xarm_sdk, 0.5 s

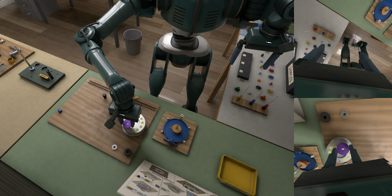R 514 -200 75, 0 0 -100, -9 -100 0, 38. L 279 221 276, 0 0 -100, 0 -100 0, 110. Base. Camera 802 -73 681, -58 -10 -81, -19 98 2
right.set_servo_cartesian([513.9, -199.8, 75.3, 179.8, -0.1, -5.0])
right.set_gripper_position(297)
left.set_servo_cartesian([278.7, 221.4, 276.5, -180.0, 0.0, 0.0])
left.set_gripper_position(850)
base.move(0.0, 0.0, 0.0)

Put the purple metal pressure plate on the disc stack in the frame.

right.set_servo_cartesian([486.9, -50.5, 97.9, 180.0, -0.1, -4.9])
right.set_gripper_position(208)
left.set_servo_cartesian([278.7, 221.7, 276.3, -180.0, 0.0, 0.0])
base.move(-0.2, 0.0, 0.0)
